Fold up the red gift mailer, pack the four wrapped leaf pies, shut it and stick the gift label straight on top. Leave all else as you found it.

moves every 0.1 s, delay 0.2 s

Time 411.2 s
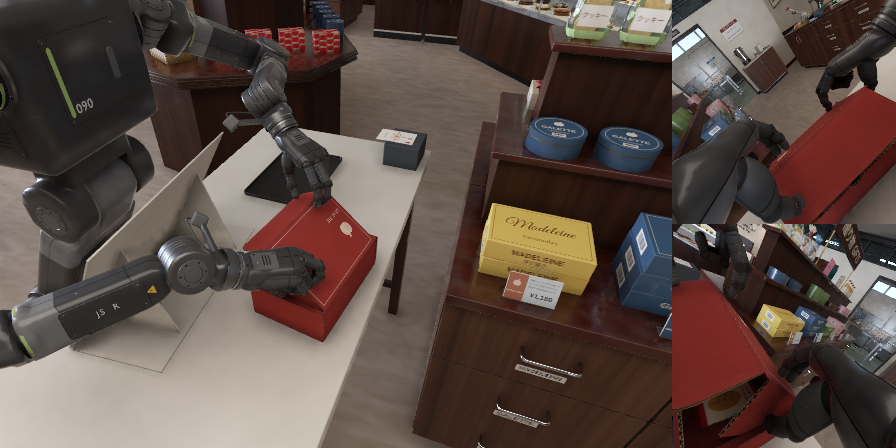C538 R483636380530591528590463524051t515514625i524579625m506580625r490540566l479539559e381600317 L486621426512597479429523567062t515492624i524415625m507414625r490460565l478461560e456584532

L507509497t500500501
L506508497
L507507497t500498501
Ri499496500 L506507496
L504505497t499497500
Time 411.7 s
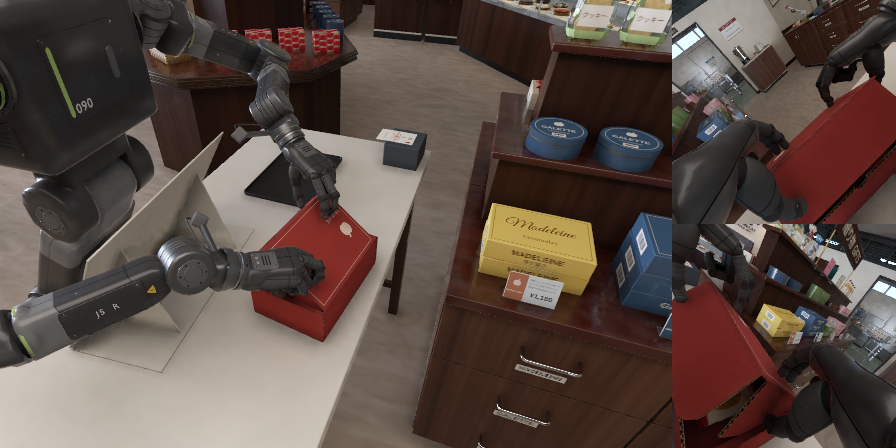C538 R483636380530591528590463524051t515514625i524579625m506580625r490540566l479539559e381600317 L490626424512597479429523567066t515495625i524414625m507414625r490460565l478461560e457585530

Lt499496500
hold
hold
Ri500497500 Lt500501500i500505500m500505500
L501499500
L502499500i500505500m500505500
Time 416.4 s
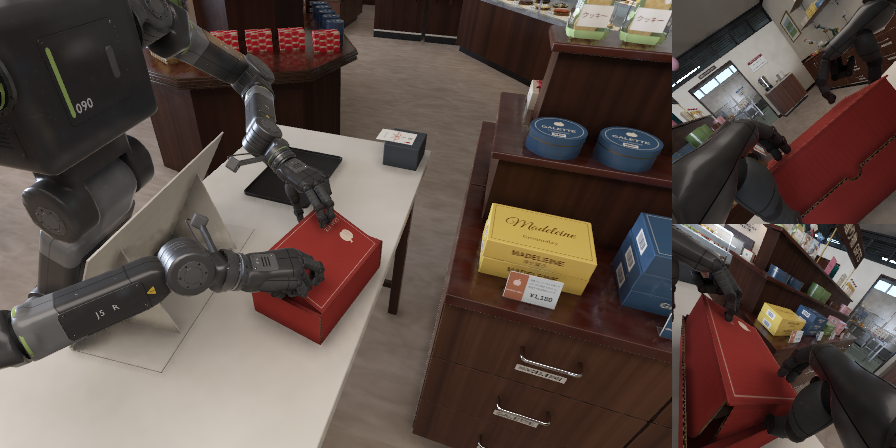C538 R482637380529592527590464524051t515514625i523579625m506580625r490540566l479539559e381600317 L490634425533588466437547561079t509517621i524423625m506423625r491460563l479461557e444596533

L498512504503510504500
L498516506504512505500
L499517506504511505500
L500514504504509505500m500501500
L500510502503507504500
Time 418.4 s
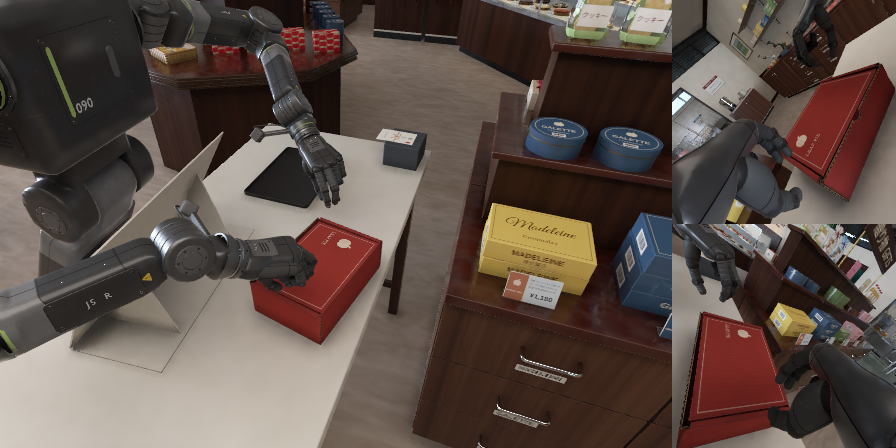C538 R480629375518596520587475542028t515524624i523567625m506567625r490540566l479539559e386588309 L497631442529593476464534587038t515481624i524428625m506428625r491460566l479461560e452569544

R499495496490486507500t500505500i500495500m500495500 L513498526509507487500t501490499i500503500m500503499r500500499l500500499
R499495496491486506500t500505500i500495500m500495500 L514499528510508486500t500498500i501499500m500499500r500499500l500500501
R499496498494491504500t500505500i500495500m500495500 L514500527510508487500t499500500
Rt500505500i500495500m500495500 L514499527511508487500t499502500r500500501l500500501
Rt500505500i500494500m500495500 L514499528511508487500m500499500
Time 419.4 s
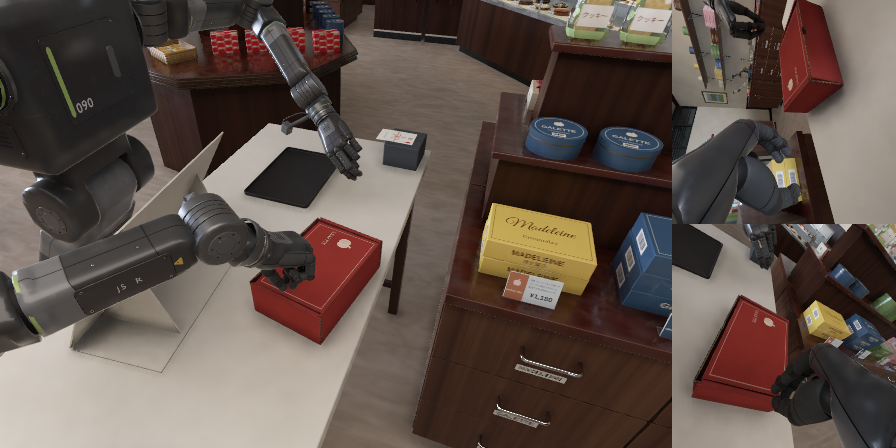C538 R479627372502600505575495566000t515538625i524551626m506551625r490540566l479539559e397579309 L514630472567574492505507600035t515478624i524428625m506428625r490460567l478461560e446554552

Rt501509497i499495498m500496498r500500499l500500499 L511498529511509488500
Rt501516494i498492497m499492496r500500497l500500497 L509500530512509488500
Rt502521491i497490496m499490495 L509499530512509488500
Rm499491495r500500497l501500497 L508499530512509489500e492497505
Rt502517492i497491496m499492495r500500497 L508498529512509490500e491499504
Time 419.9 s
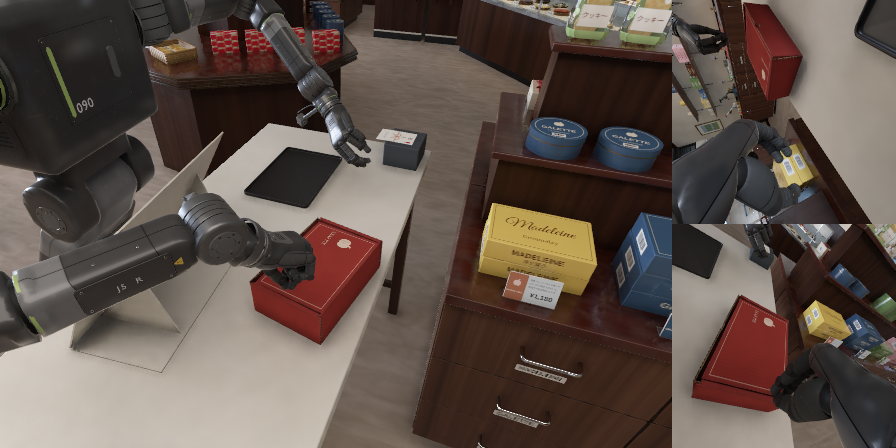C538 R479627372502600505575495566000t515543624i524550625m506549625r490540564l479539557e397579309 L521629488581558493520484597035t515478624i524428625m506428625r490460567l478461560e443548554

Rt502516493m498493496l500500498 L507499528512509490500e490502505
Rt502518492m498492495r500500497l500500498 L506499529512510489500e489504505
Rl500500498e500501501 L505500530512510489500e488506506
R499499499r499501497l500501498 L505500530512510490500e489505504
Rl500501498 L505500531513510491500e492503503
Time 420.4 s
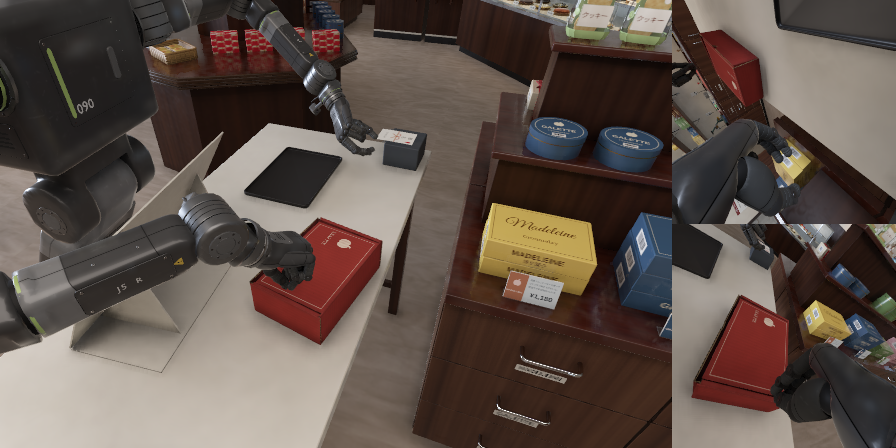C538 R479627372502600505575495566000t515544623i524549625m505548624r491540560l479540554e397579309 L526629503590542488531459586035t515478624i524428625m506428625r490460567l478461560e438548557

L505500530513510490500e493502502
Rr500501499l500501499 L504500529512510490500e494501501
Rl500501499 L502501528512511491500e496501501
Rr500502499l500501499 L502501527513511491500e497501500
L502501527513511491500
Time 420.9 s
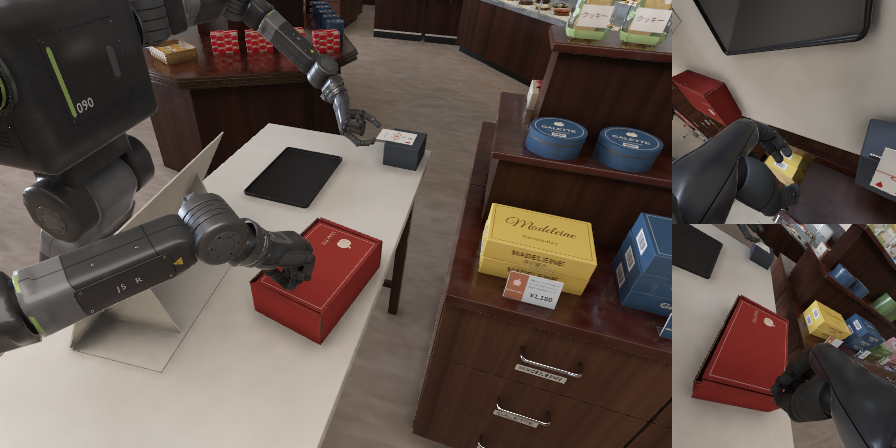C538 R479627372502600505575495566000t515544623i524549625m505548624r490541557l478541552e397579309 L529629519593529479536436568035t515478624i524428625m506428625r490460567l478461560e434550559

L501500526512511492500
L500500527512511492500
L499502527513511493500
L499504528513511493500
L499504527512511493500
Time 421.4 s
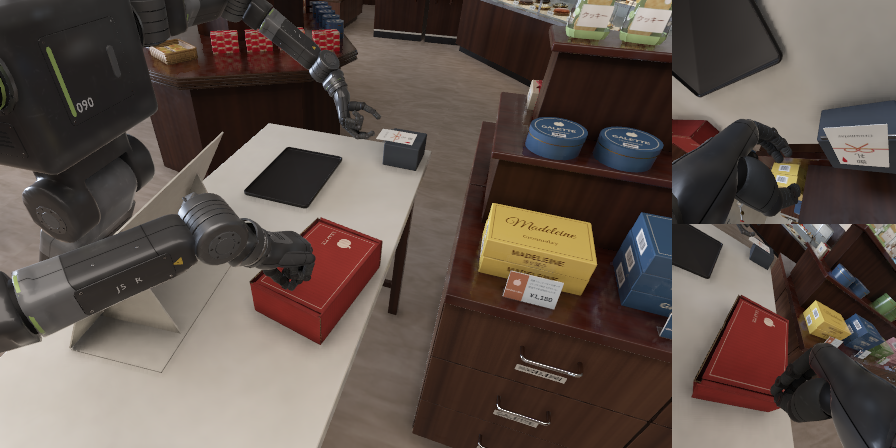C538 R479627372502600505575495566000t515544623i524549625m505548624r490543556l478542551e397579309 L529630533591521465536417543035t515478624i524428625m506428625r490460567l478461560e433550560

L497504527512512493500
L496504526513512493500
L495504526513512494500
L493505526513513494500
L493505525512513494500
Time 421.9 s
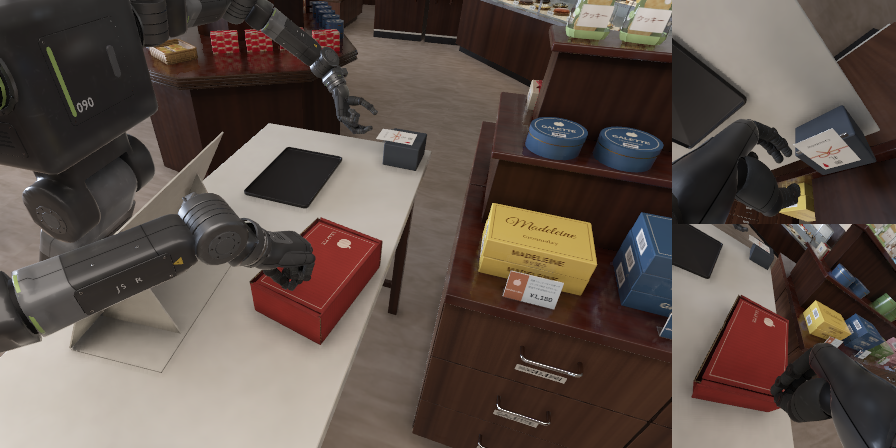C538 R479627372502600505575495566000t515544623i524549625m505548624r490543556l478542551e397579309 L528633549583520448530405512035t515478624i524428625m506428625r490460567l478461560e435552559

L493505524512513495500
L492506524512513495500
L492506522511512496500
L495504514508508497500
hold
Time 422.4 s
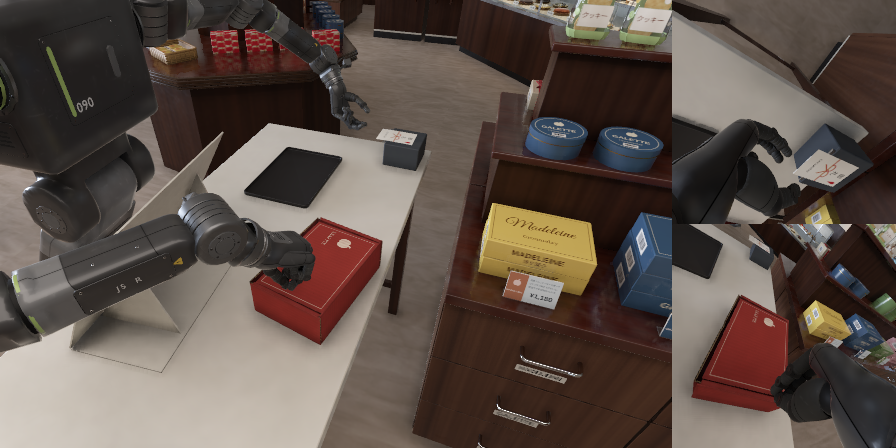C538 R479627372502600505575495566000t515544623i524549625m505548624r490543556l478542551e397579309 L524637561572524435521403488035t515478624i524428625m506428625r490460567l478461560e438554557

L499499499
hold
hold
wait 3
R499499498 L499498498
hold
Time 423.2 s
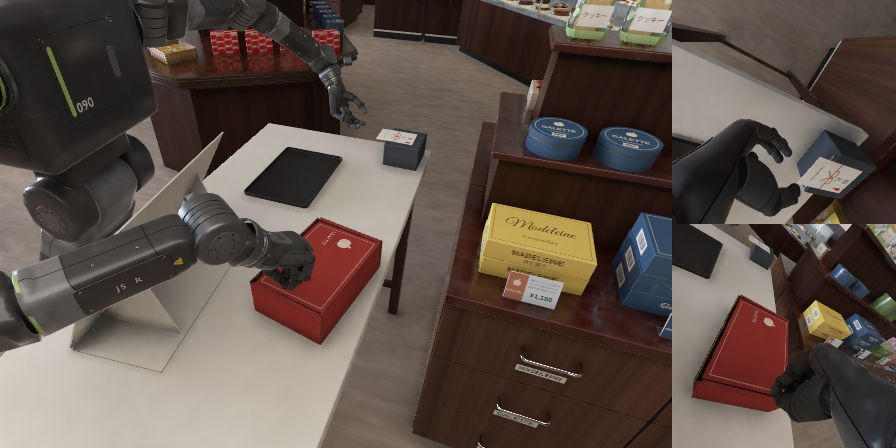C538 R479627372502600505575495566000t515544623i524549625m505548624r490543556l478542551e397579309 L524638563570526433519403482035t515478624i524428625m506428625r490460567l478461560e439555556

hold
R500500499
L504502498
L511509496
L516514493
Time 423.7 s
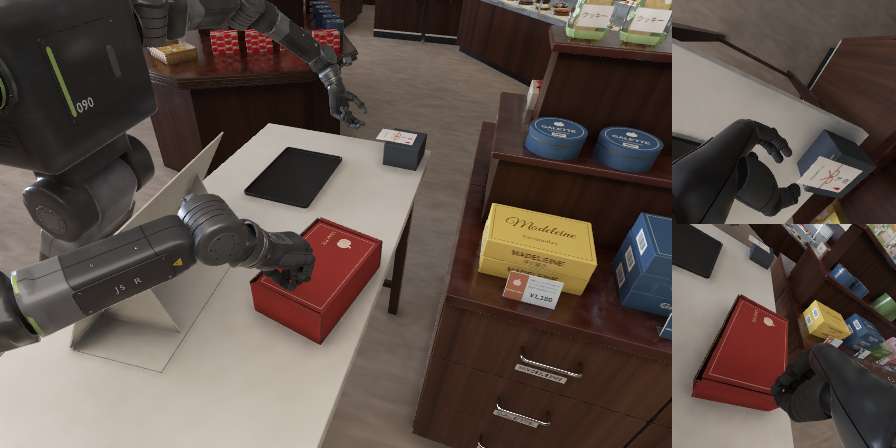C538 R479627372502600505575495566000t515544623i524549625m505548624r490543556l478542551e396579309 L524638563570526433519403482035t515478624i524428625m506428625r490460567l478461560e439555556

L517516492500501500500
L516512491
L515505488
L514500487
L514499486
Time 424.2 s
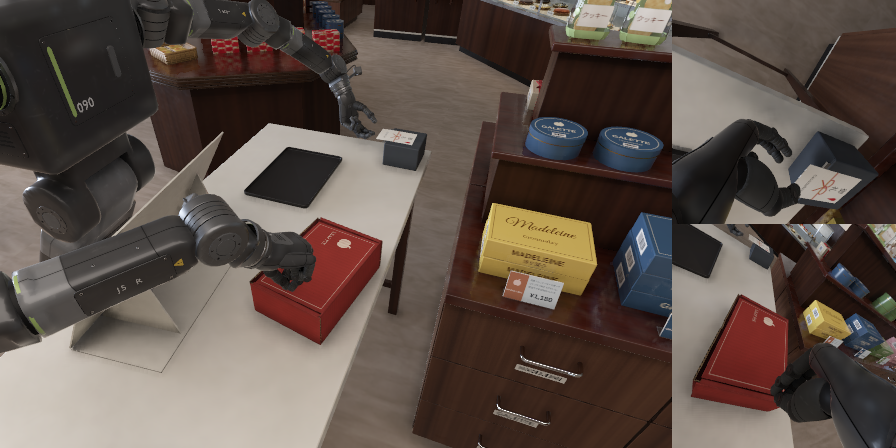C538 R480627372502600505575495566000t515544623i524549625m505548624r490543556l478542551e397579309 L532645559569526432519403482035t515478624i524428625m506428625r490460567l478461560e448564549

L512499486
L510498489
R499499500 L507498492
hold
hold
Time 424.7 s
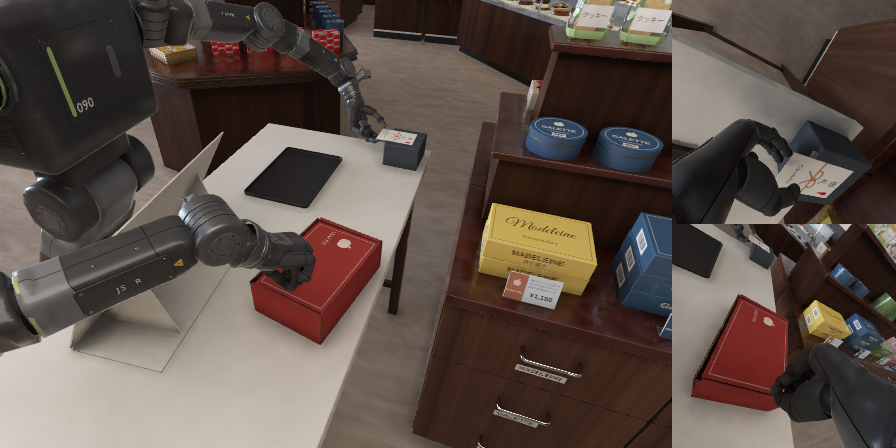C538 R479627372502600505575495566000t515544623i524549625m505548624r490543556l478542551e397579309 L539645553569526432519403482035t515478624i524428625m506428625r490460567l478461560e453566544

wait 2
Lt500498500i500503500m500503500
Lt500496500i500505500m500505500
Li500505500m500505500
Lt500496500i500505500m500505500
Lt500497500i500505500m500505500
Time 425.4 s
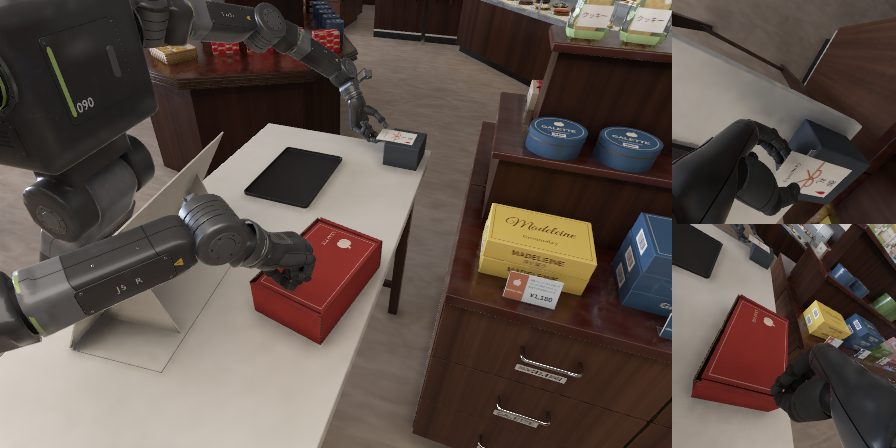C538 R479627372502600505575495566000t515544623i524549625m505548624r490543556l478542551e397579309 L539645553569526432519403482030t515476624i524431625m506431625r490460567l478461560e453566544

Lt500497500i500505500m500505500
Lt500497500i500505500m500506500
Lt500496500i500505500m500506500
Li500505500m500506500
Lt500496500i500505500m500506500
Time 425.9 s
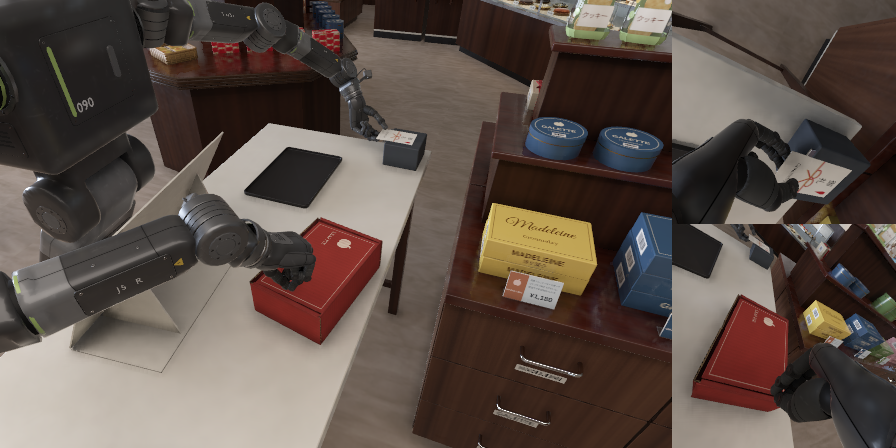C538 R479627372502600505575495566000t515544623i524549625m505548624r490543556l478542551e397579309 L539645553569526432519403482017t515471624i524439625m506439626r490460567l478461560e453566544

Lt500496501i500506500m500506500
Lt500496501i500506500m500505500
Lt500495500
Lt500493499
Lt500493499
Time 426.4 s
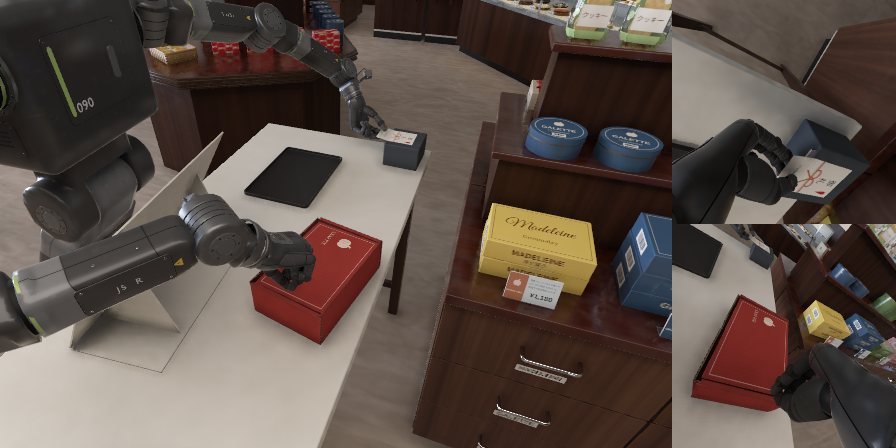C538 R479627372502600505575495566000t515544623i524549625m505548624r490543556l478542551e397579309 L539645553569526432519403482003t515465625i524447626m506448626r490460567l478461560e453566544

Lt500495499i499504499m500503499r500500499
Lt501488496i498508497m499507496r500500497l501500498
Lt502481492i496511495m499511494
Lt502479491i496511495m499511494r500500497l501499497
Lt502478491i497512495m498511494r500500497
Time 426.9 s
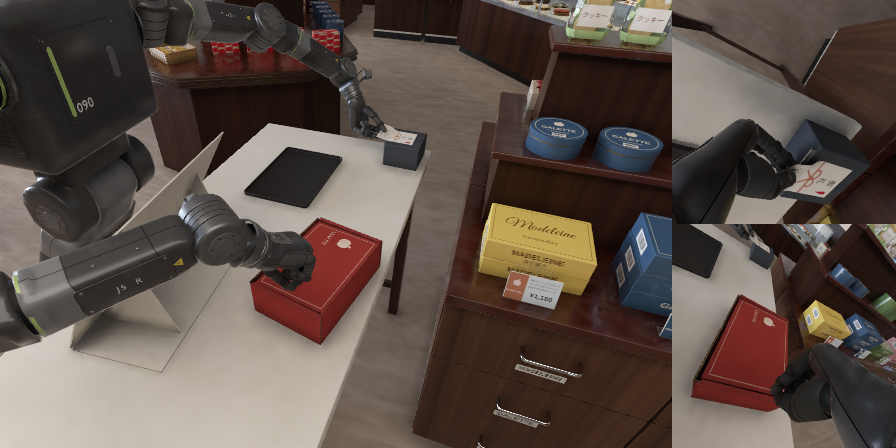C538 R479627372502600505575495566000t515544623i524549625m505548624r490543556l478542551e397579309 L539645553569526432519403482000t515461625i524449626m506450626r490460565l478461559e453566544

Lr500500497l501500498
Lr500500497l500500498
Li495510496r500500497l500500498
L499497499
L499495499r500499497l500499498
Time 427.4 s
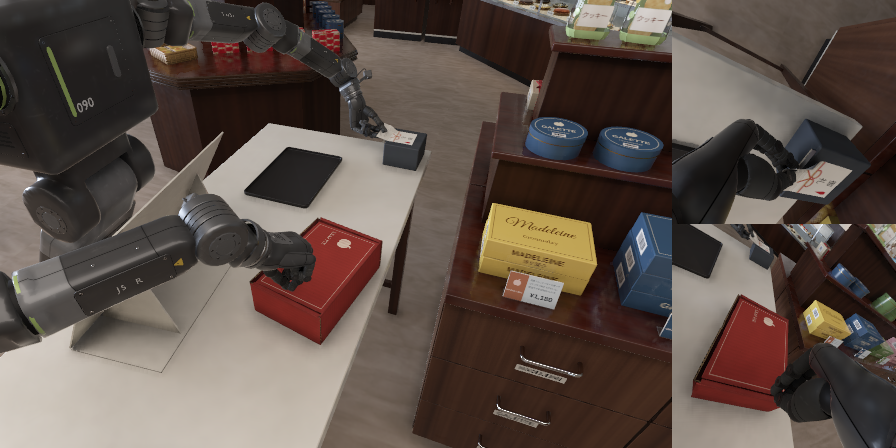C538 R479627372502600505575495566000t515544623i524549625m505548624r490543556l478542551e397579309 L539645552569526432519403482000t515461625i526451625m508451625r490460561l479460555e453567544

L499492498
L498490499
L498489499t503478491i498512495r500499499l500499498
L498487499
L499484499
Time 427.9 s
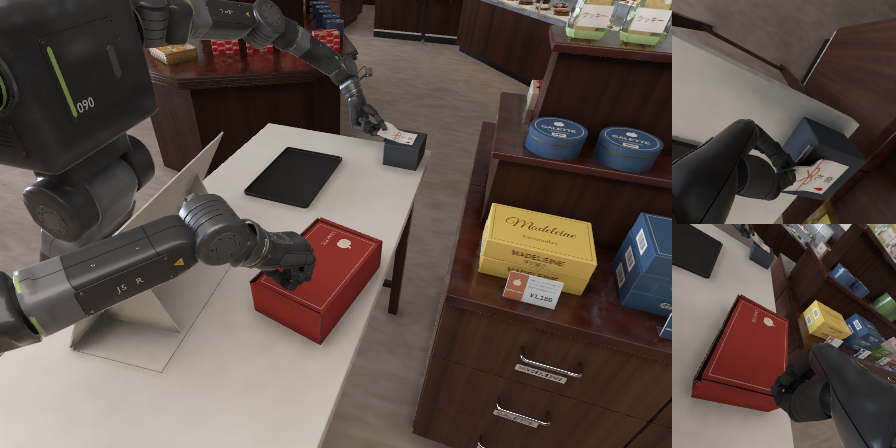C538 R480627372502600505575495566000t515544623i524549625m505548624r490543556l478542551e397579309 L540643552569526433519403482000t515461624i522450626m508451625r490459557l478459553e452564545

L499483499i496510496m497511494r500499499
L498483499
L498477499
L498471499m500509495r499499500
L498479499t503484494i498507497m501505497
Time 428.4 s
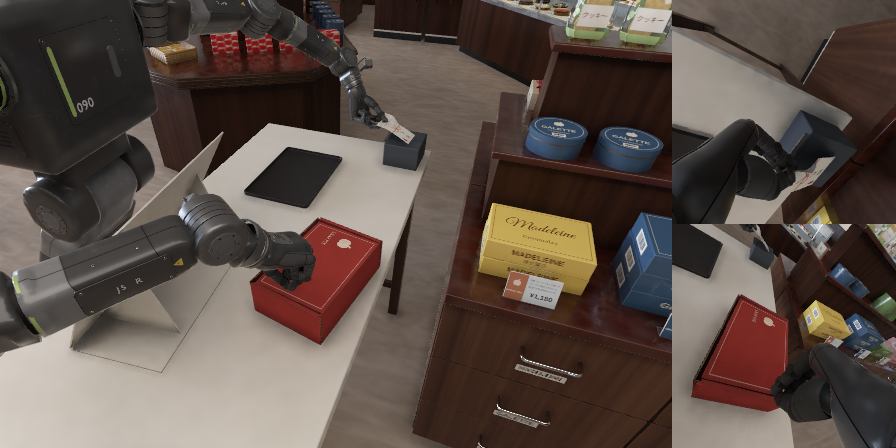C538 R479627372502600505575495566000t515544623i524549625m505548624r490543556l478542551e397579309 L539636552569526433519403482000t514461624i524451625m505452625r490458556l478458551e449558549

L498491499
L499498499
Lm499506497
L498498496
L491495478500501501500
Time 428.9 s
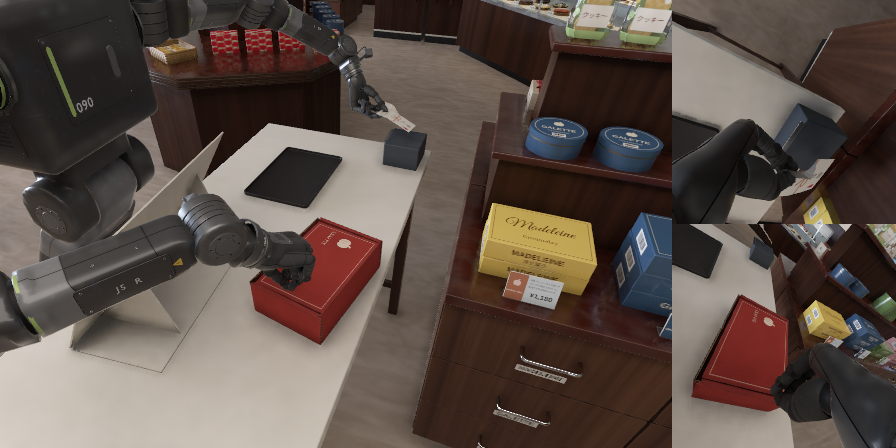C538 R479627372502600505575495566000t515544623i524549625m505548624r490543556l478542551e397579309 L539628552569526433519403482000t514461624i524452625m506452625r489457556l478458551e446553552

L484492459501501502500
L481490448501502502500t504482493m500507496
L480490446t504480492i497506497m499508495
L481491446501502502500t505478491i497507497m499510495
L482492447501502502500t505477491i497508497
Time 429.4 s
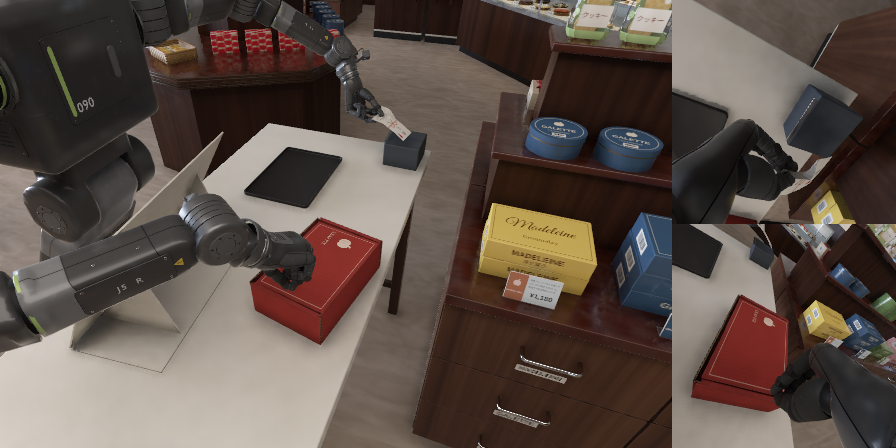C538 R479627372502600505575495566000t515544623i524549625m505548624r490543556l478542551e397579309 L534626538567528432521404481000t514461624i524452625m506452625r489457556l478458551e438549557

L481492447501502502500
L479492447501502502500t505480492i498507497m497509495
R499499499 L478492446501502502500t505478491i498508496m497510494
L479493446501502502500t504484494i499506498m499507496
L480494446501502502500i499504498m502504498
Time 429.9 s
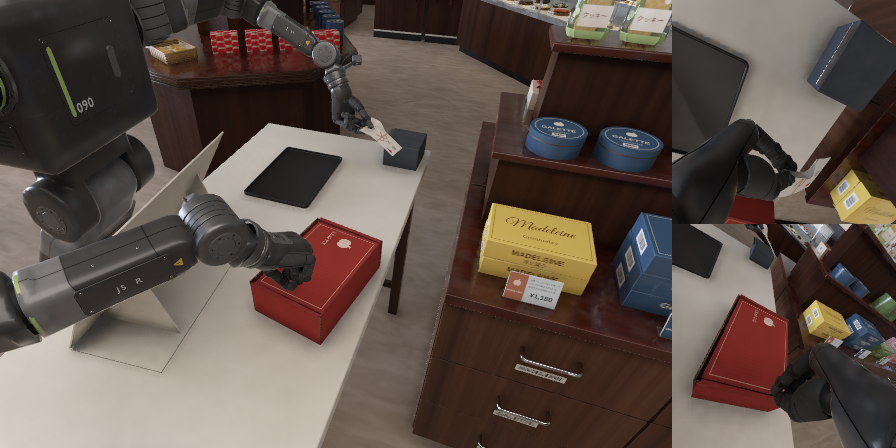C538 R479627372502600505575495566000t515544623i524549625m505548624r490543556l478542551e397579309 L522622508564532430523405478000t515459624i523453625m504453625r489457556l478458551e431549560

L481495446501502502500
L482496446500502502500m500506497
L482497446500502503500
L481499445501502503500t503484493i498505498m500506496
L481500444501502502500t503483493e536497478
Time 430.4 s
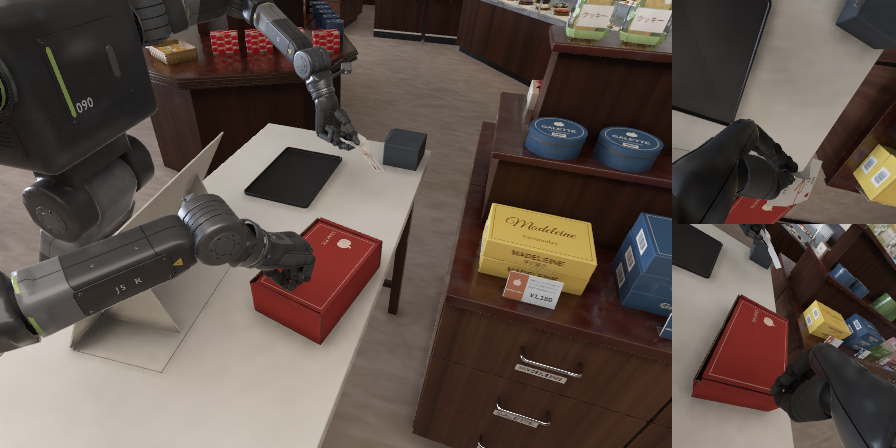C538 R479627372502600505575495566000t515544623i524549625m505548624r490543556l478542551e397579309 L512620482561535429525406476000t515459624i524453625m506453625r489457556l478458551e438548557

L481500445501502502500m499507496e538495473
L481500445501501502500
L480501447501501502500t503482493i498506498m499507496
L480501447501502502500
L481501448501502502500e534506459
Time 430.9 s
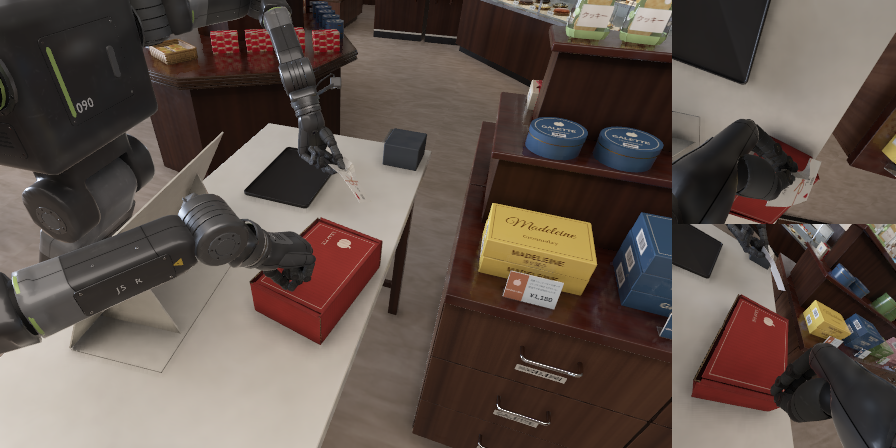C538 R479627372502600505575495566000t515544623i524549625m505548624r490543556l478542551e397579309 L502620453557539427528408473000t515459624i524453625m505453625r489457556l478458551e456547544

Re500497499 L480502447501502502500i497507497e533505454
L480502446500502502500t502482493i497508497m500508496e530506450
L481502446500502502500t502482492e526508446
L481503448501502502500t502481492i496509496m499508495e522507446
L481502451501502502500i496509496m498509495
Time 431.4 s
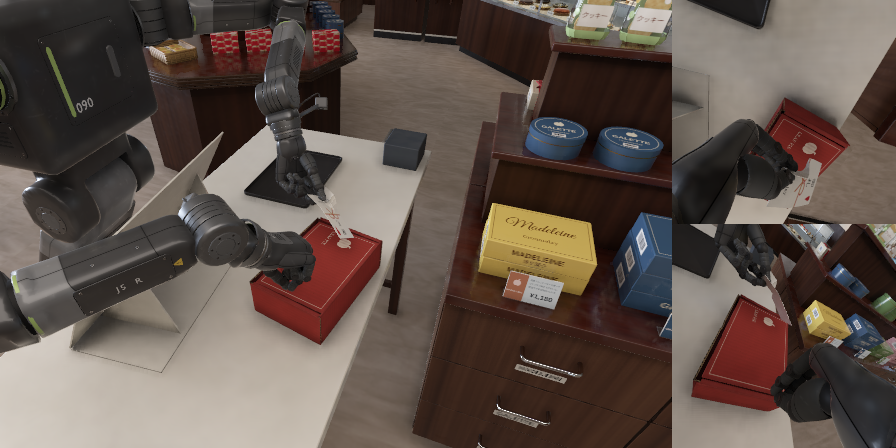C538 R479627372502600505575495566000t515544623i524549625m505548624r490543556l478542551e397578308 L491622424553542426530409471000t515458624i524452625m506453625r489457556l478458551e473550521

L489501470
L496500489
L499499501
Li497511495m503507496
L499499502501500499500
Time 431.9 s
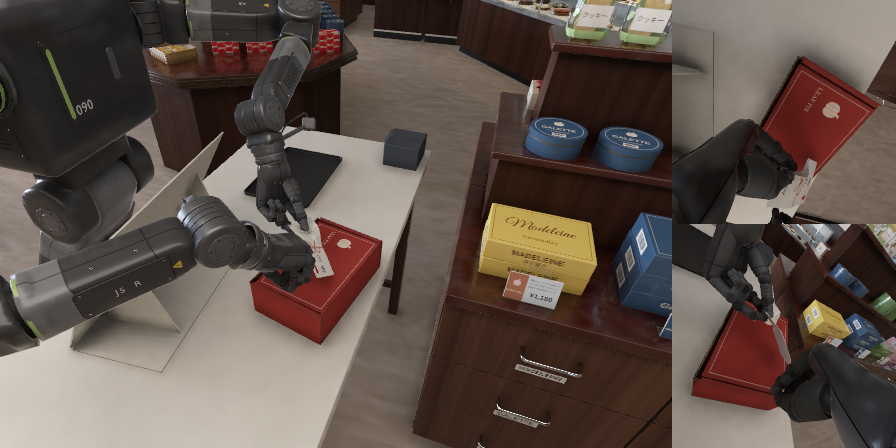C538 R479627371502600505575495566000t515544623i524549625m505548624r490543556l478542551e397579308 L484623405550544426532411468000t515458624i523451625m503454624r489457556l478458551e480553501

L500499502505500496500
L500499503510501493500
L500500504513501491500
L500500504513501490500
L500500504512500490500
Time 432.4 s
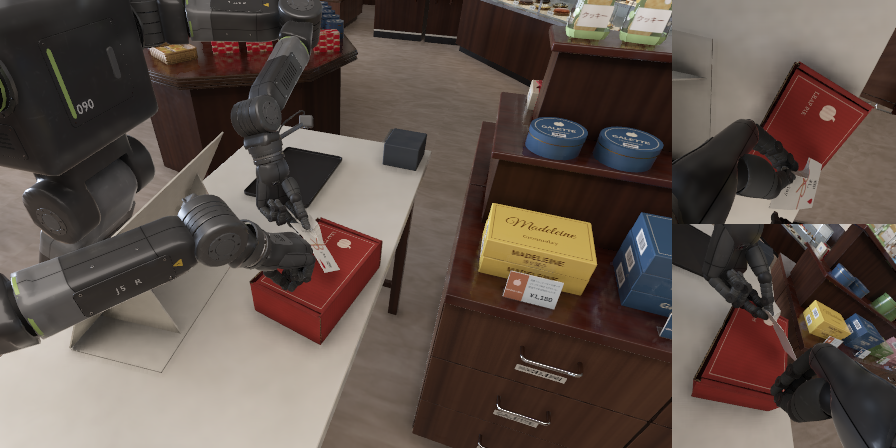C538 R479627372502600505575495566000t515544623i524549625m505548624r490543556l478542551e397579308 L485624406552547429527411462000t516458624i525452625m508453625r489457556l478458551e481552498

L499500504512500490500e502493472
L499500504513501490500
L500500504513501490500
L500501504513500490500
L500500503512500491500
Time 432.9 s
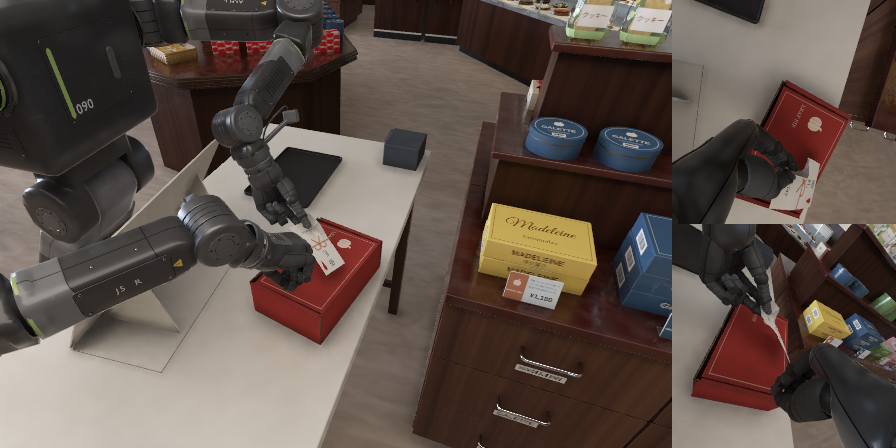C538 R479627371502600505575495566000t515544623i524549625m505548624r490543556l478542551e397579308 L485624408560551439510419442000t516458624i525452625m508453625r489457556l478458551e482549485

L499499502508500494500t500481492i496509496
L499499502503500498500
hold
hold
hold
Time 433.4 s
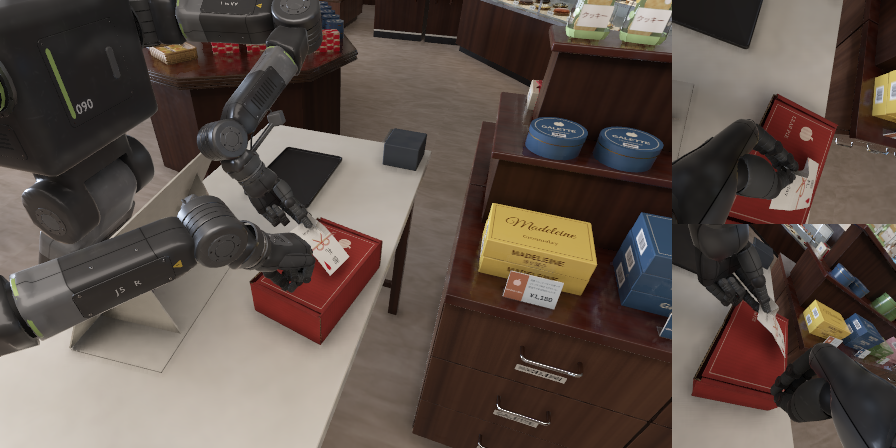C538 R479627371502600505575495566000t515544623i524549625m505548624r490543556l478542551e397579308 L486625409567553447500429429000t516458624i525452625m508453625r489457556l478458551e482548475

hold
L499500501
L499501502
hold
hold
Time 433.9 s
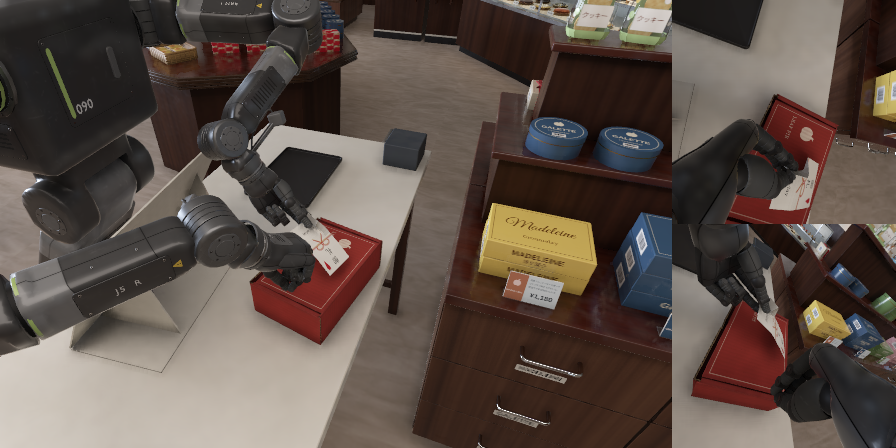C538 R479627371502600505575495566000t515544623i524549625m505548624r490543556l478542551e397579308 L486625410566553447500429429000t516458624i525452625m508453625r489457556l478458551e482548475

hold
R516500515 L500503501503501498500
R532502530500499500500 L501507500506502496500e498511489
R541501538500498500500 L502510499507502495500e498518490
R539500535500498499500 L502510500507502495500
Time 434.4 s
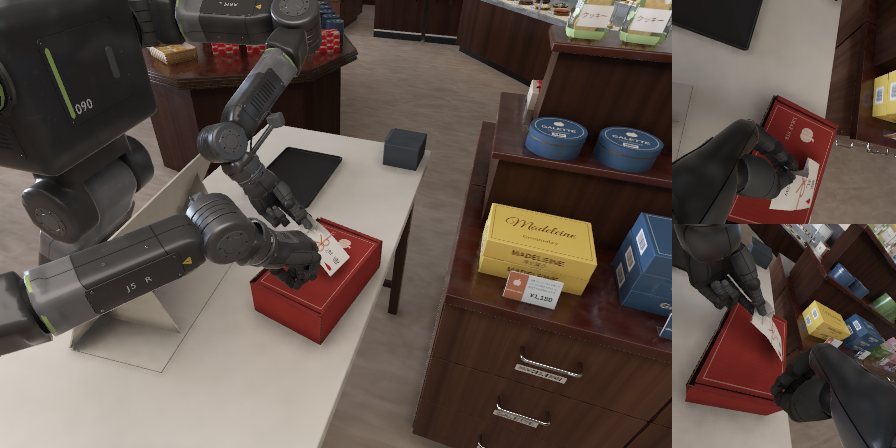C538 R484627375503600505575495566000t515544623i524549625m505548624r490543556l478542551e399579310 L486626410567553448498431427000t516458624i525452625m508453625r489457556l478458551e482548475

R525504528 L499510501505502496500
R510509520 L496508502
R503511516 L494508503
R503511516 L495508503
R505511516
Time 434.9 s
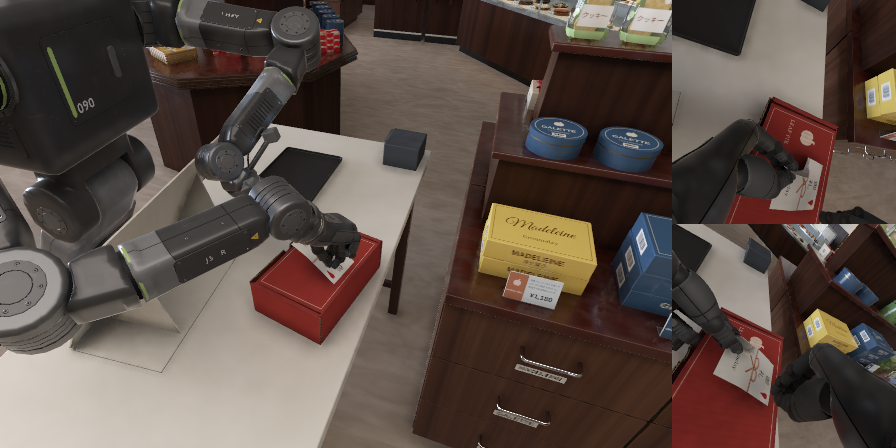C538 R498631389502600506573495568000t515544623i524549625m505548624r490543556l478542551e416583323 L486632410569553451492438422000t516458624i525452625m508453625r489457556l478458551e481555470

R505511515
R503506510
hold
hold
hold
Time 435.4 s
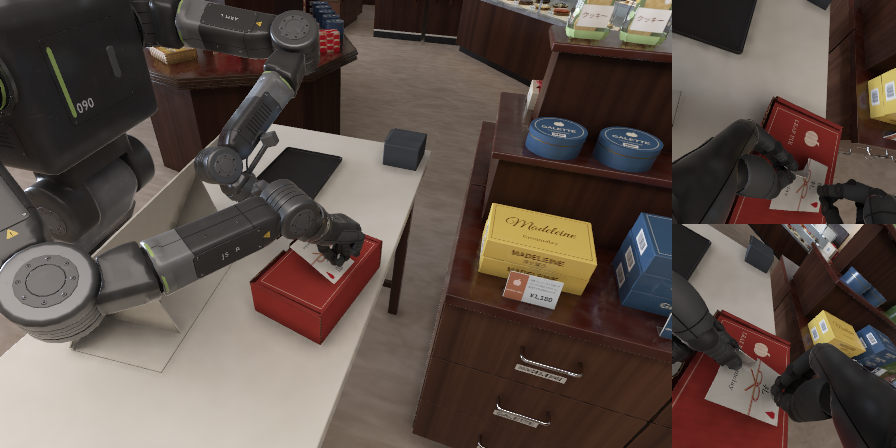C538 R500636396503600505573494568000t515544623i524549625m505548624r490543556l478542551e420586329 L485634410569553451492438422000t516458624i525452625m508453625r489457556l478458551e480556470

hold
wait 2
R499499502
hold
R499499501
Lt499482492
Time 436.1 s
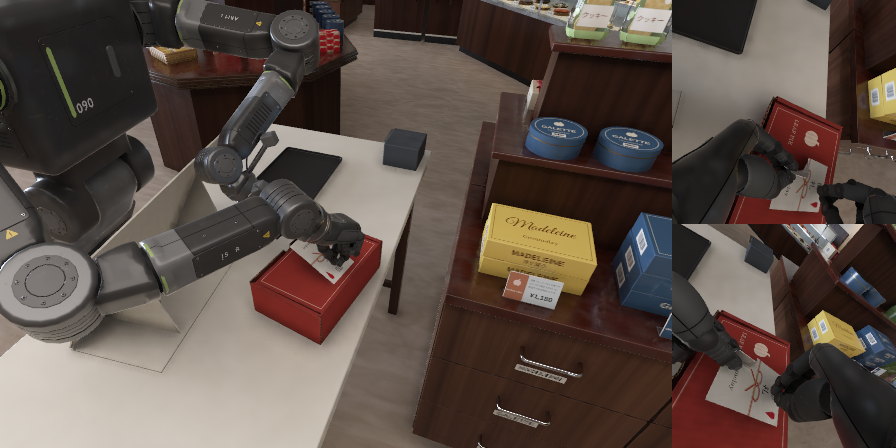C538 R500636396503600506573494568000t515544623i524549625m505548624r490543556l478542551e420586329 L485634410569553451492438422000t516458624i525452625m508453625r489457556l478458551e480556470

hold
R500503502 L499500500
R500510504
R500514505
R499511503 L499500501
R499507501
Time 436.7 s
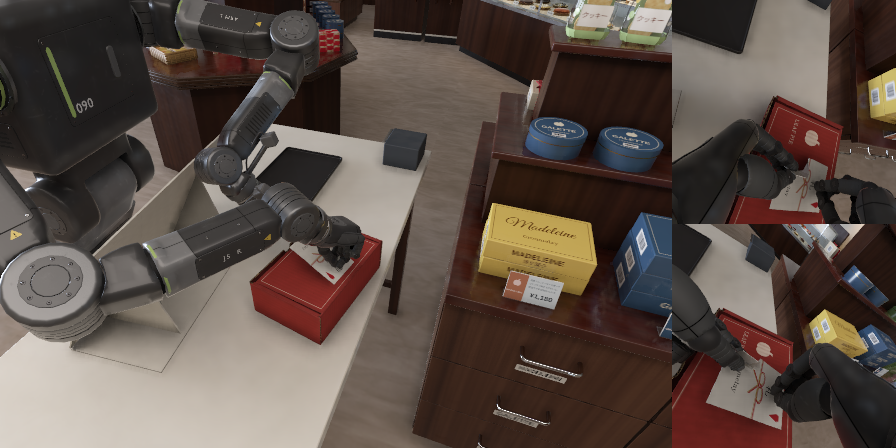C538 R500639397503600506573494568000t515544623i524549625m505548624r490543556l478542551e420587330 L485634410569553451492438422000t516458624i525452625m508453625r489457556l478458551e480557470

R499506501 L499500501
R499507501
hold
L499499501
hold
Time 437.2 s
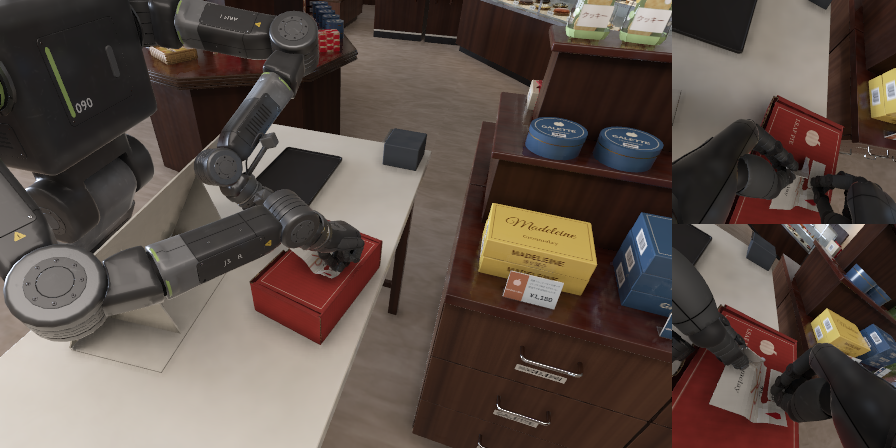C538 R501641397503600506573493568000t515544623i524550625m505548624r490543556l478542551e420589332 L485635410569553451492438422000t516458624i525451625m508453625r489457556l478458551e480557469

hold
R498506500 Lt499491496i498505498m499504497
Lt500501500i500501500m500501500
Li500499500m500499500
Lt500501500i500499500m500498500
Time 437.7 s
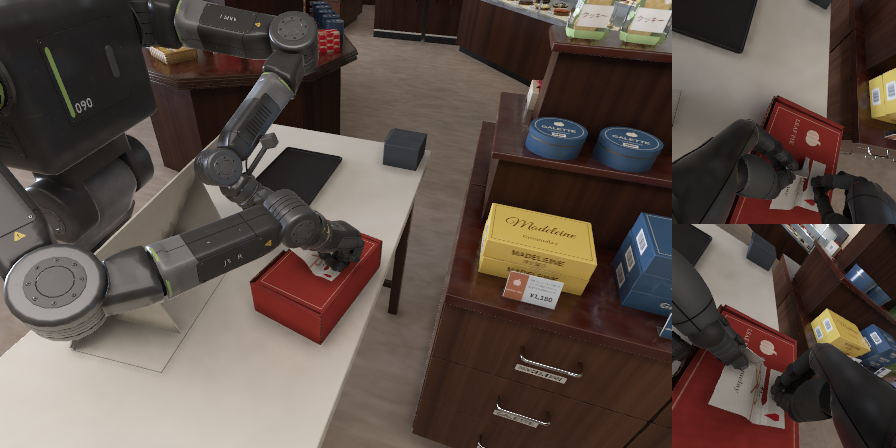C538 R501641397503600506573494568000t515544623i524550625m505548624r490543556l478542551e420589332 L485635410569553451492438422000t516459624i525451625m508453625r489457556l478458551e480557469

Lt499501500i500498500m500497500
Lt499502500i500498500m500496500
Lt499509500i500489500m501486500r500502503l500501503
R498506500499500501500 Lt499510500i499486500m500484500r501503504
Lt499505500i499493499m500485501r500502506l501502505
